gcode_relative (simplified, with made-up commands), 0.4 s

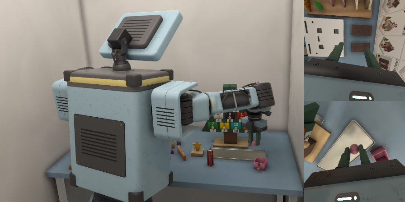R 549 -340 75, 0 0 -100, -31 -95 0, 26. L 346 234 192, -5 31 -95, 99 14 -1, 62. Base. Camera -931 -794 765, 78 55 -28, 56 -83 -8

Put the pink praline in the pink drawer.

T1 G91 G1 X-20.7 Y-13.8 Z1.0 A0.2 B0.3 C-15.5 S23.4
